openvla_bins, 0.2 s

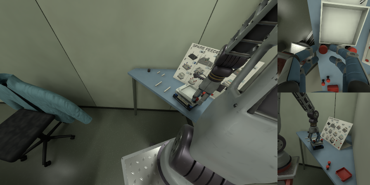R 346 38 530, 0 69 73, 79 -45 42, 30, tips 18 -23 146, 18 23 147, -18 24 147, -18 -23 147. Base. Camera 527, 0 -69 -73

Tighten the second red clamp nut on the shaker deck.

132 126 129 128 71 68 62 128 128 128 128 128 128 128 128 128 128 128 128 128 128 128
